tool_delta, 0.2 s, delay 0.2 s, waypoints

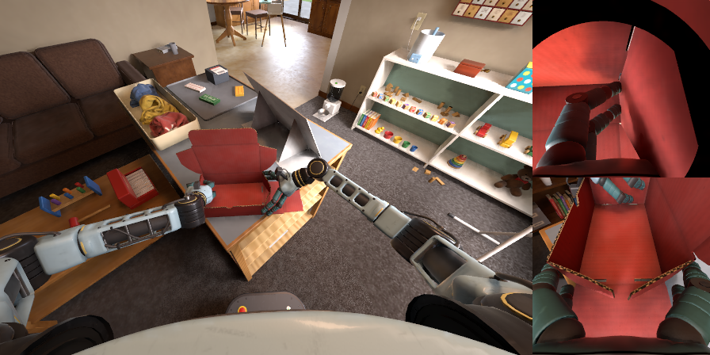R -8 567 358, -82 57 -4, -5 -1 100, 112, tips 18 -83 121, 19 83 121, -19 79 122, -19 -76 124. L -238 560 381, -18 61 77, -98 -8 -16, 4, tips 18 14 130, 19 -6 128, -19 -6 130, -19 14 131. Base. Head -3 53. Camera 1416, 0 80 61, 100 0 0

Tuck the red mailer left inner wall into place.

R500501501500500500500t501502501i500498501m500500500r500501501 L499501504504505501496t501495499i500503499m500505498r500489495 B500500500 E505499
